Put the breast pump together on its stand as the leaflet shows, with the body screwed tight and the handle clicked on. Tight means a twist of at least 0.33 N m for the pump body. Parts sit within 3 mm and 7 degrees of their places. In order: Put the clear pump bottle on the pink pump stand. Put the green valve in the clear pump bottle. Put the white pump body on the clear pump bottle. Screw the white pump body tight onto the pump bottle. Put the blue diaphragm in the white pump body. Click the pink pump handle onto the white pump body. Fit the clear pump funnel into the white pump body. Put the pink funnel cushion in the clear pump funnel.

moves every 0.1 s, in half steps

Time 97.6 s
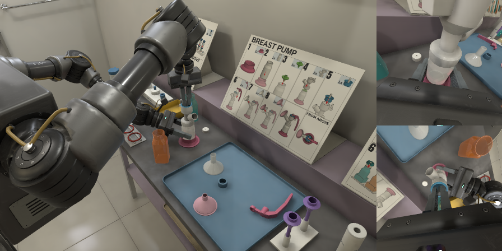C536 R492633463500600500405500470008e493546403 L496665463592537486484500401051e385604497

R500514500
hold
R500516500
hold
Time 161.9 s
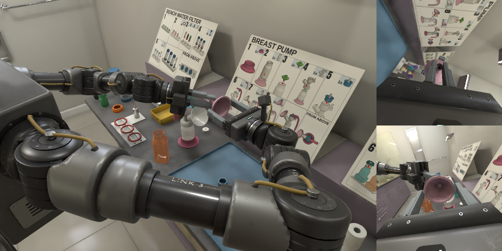C536 R519609420443499582582500557077e536585303 L516610428597518486519403513015e402614482

hold
hold
hold
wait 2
L498498499500500500523
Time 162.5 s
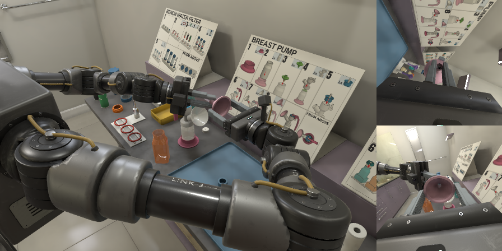C536 R519609420443499582582500557073e536585303 L516610428597518486519403513015e402614482

hold
hold
L500500500
hold
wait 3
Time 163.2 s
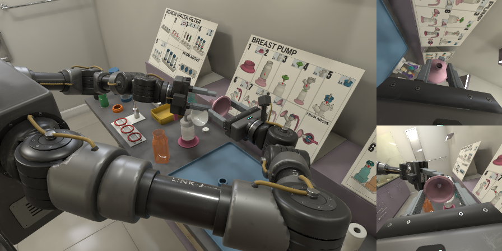C536 R519609420443499582582500557073e536585303 L516610427597518486519403513038e402614482

L486498501
L471494504
L455492510501502498500e468494526
L451490512504506498503
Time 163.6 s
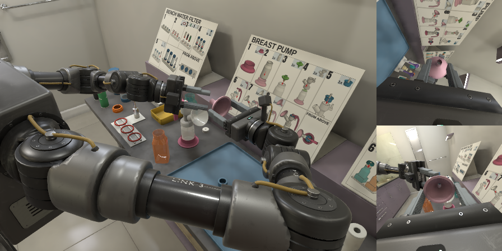C536 R519609420443499582582500557073e536585303 L510609429597517485519403512038e399614485

L456492515513510497500
L464494515518514497505
L475498518524518496500
L482498519524522496500
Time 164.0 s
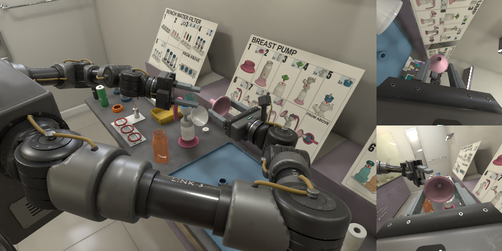C536 R519609420443499582582500557073e536585303 L504608431596517479518402501043e392611491

L486498520527524496500
L486500520528524497504
L486500520529524496500
L488500521528524495500
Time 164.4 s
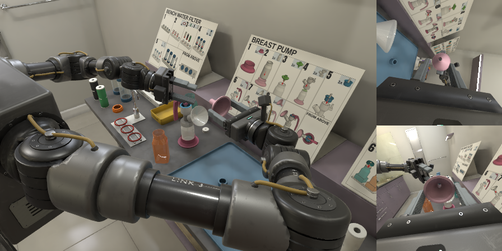C536 R519609420443499582582500557073e536585303 L501608436592520466512403477047e387604496

L488500521528524495500
R499500502 L486500520527524496504
R496504505497500497500 L486498520528522495500
R494510511494500495500 L486500520527522496503
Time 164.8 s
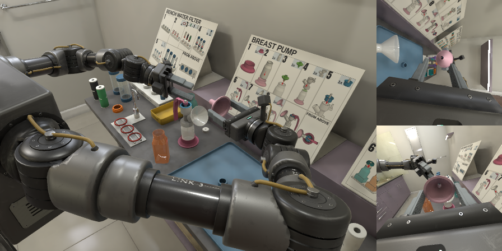C536 R519610420443501582582500557073e536585303 L498608440587524456504409458054e383599499

R490516518489498491500 L488500521529524496500
R491520524486498488500e508478525 L488500524529524496500
R488524527483498486500e508472530 L488502524528524495500
R487526528480498486500 L486502523527522496504
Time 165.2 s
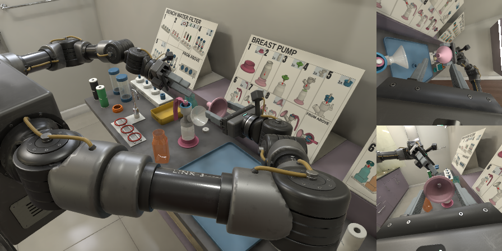C536 R517613424442511581581499558073e537581308 L497608444581529449494418444054e382592502

R485526527480496486500 L485502521527522496500
R487526525482496485500 L485500521529522496500
R488526527482498485500 L486502523529524496500
R488526527480498483500 L486500523528524497505
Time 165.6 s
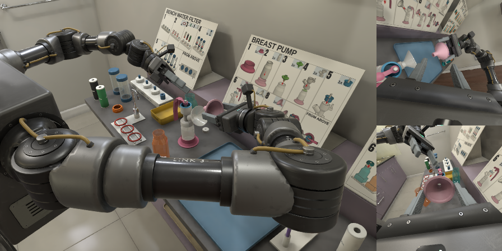C536 R514619430442528577580499560073e539577315 L494608449573538443480432430063e381584503

R487528525479498485500 L486500523527524496500
R485526527482496485500 L486502523528524495500
R485526527482498485500 L489506522528522495500
R487524525482498485500 L489512522528522497500
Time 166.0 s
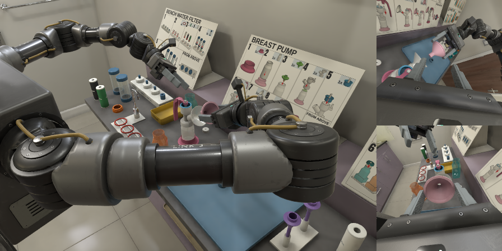C536 R512624435444542572578499562073e540572323 L491609453566546440468445423063e382577503

R489522522482498487500 L492518522528522497500
R489520519483498489500 L494524523529524496500
R493516515489498491500 L495530522528524495500
R495510509492498494500 L495534519528524495500
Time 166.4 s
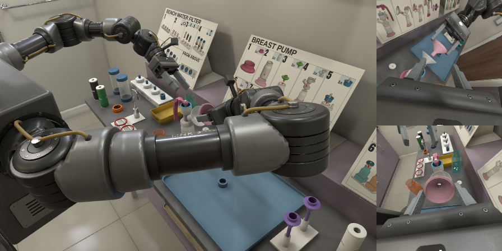C536 R510628439447554565578500563073e539569331 L490614457557556440452463420063e385571502

R499504504 L495536519529522496500
R499500502 L496534517529522496500
L496532520528522497500
L495532522528524497500
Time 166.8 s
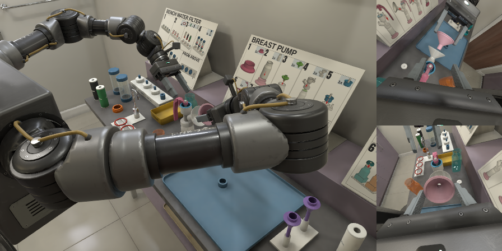C536 R510628440447555565577500563073e539568333 L489620461550566443440479423063e389566500

L495532522529524496500
L496532523528522495500
L497530519524520496500
L496526517521516497500
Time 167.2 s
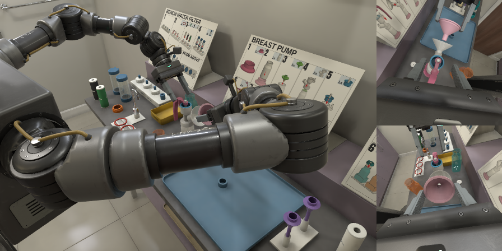C536 R510628440447555565577500563073e539568333 L489627465544574449428495431063e393562497

L495520512517512498500
L496516507511508499500
L499506504506506499500
L499502502503502500500
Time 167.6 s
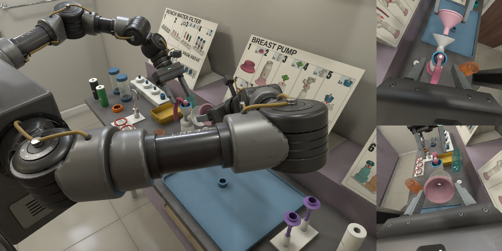C536 R510628440447555565577500563073e539568333 L488629467542577451425500434063e395561496

hold
L498500499
hold
R499500502 L500502500
R496504505 L503508497
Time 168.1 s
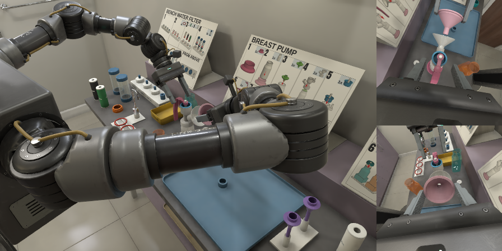C536 R510628440447555565577500563073e539568333 L488629467542577452425500434063e395561496

R494506508 L506516492
R491510511502500501500 L510522488
R490510512 L513528485
R488512514 L514532483
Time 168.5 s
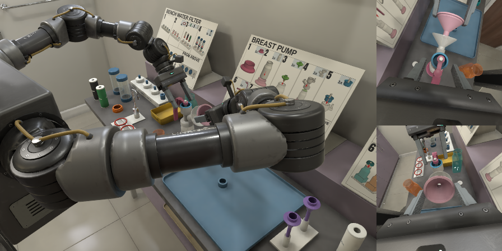C536 R508630442447554565577500563073e539569335 L490634464542577452425500434063e397563495

R488512514 L514532483
R488512514502500501500 L513528487
R491510511 L509522489
R494506508 L506516492
